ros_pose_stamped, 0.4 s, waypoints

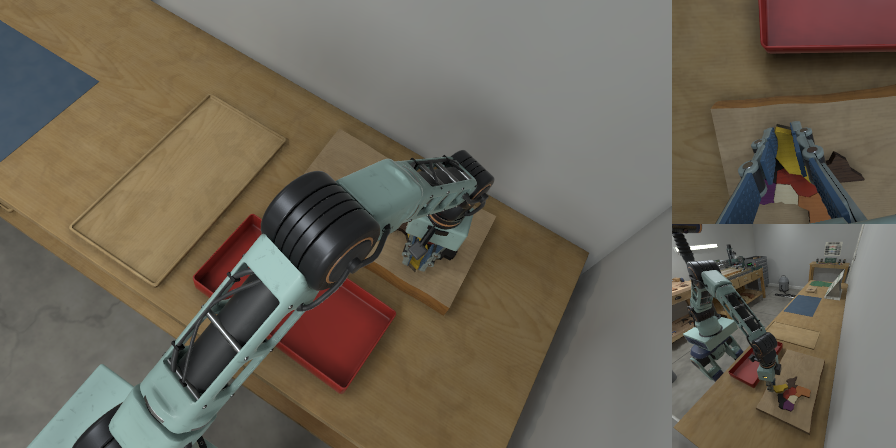R 582 -152 75, 0 -1 -100, -21 98 -1, 21. Base. Camera 54 -160 1015, 46 16 -87, 53 -84 12
pose: {position: {x: 0.5820, y: -0.1522, z: 0.0753}, orientation: {x: 0.108, y: -0.994, z: 0.003, w: 0.000}}
gripper: {position: 0.0209}
base: {forward: 0.0000, left: 0.0000, turn_left: 0.000}

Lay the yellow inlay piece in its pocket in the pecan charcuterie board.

pose: {position: {x: 0.5832, y: -0.1512, z: 0.0666}, orientation: {x: 0.107, y: -0.994, z: 0.003, w: 0.000}}
gripper: {position: 0.0004}
base: {forward: -0.0001, left: 0.0000, turn_left: 0.000}
